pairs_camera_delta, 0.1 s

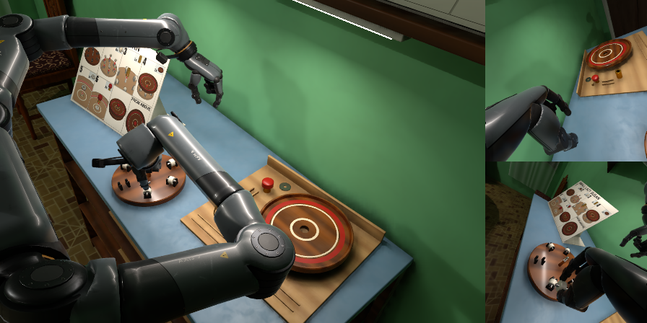R -246 47 963, -5 74 67, -12 -67 74, 6, tips 16 30 123, 25 61 125, 6 45 64, -13 42 57. L -101 -178 1097, -4 76 65, -99 -12 8, 20, tips 17 -21 123, 26 -72 125, 6 -44 75, -13 -40 66. Base. Camera 776, 4 -76 -65

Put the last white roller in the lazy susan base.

R: position x=-43 y=-19 z=+23 rotation rx=+0.3 ry=-6.0 rz=-5.2 grip=-6 thumb thumb_x=+4 thumb_y=+15 thumb_z=-4 index index_x=-1 index_y=-15 index_z=-6 middle middle_x=+0 middle_y=+0 middle_z=+0 ring ring_x=+0 ring_y=+0 ring_z=+0 | L: position x=+0 y=+0 z=+0 grip=+1 thumb thumb_x=+0 thumb_y=+0 thumb_z=+0 index index_x=+0 index_y=+0 index_z=+0 middle middle_x=+0 middle_y=+1 middle_z=+0 ring ring_x=+0 ring_y=-1 ring_z=-1 | base forward=+0 left=+0 turn_left=+0.0
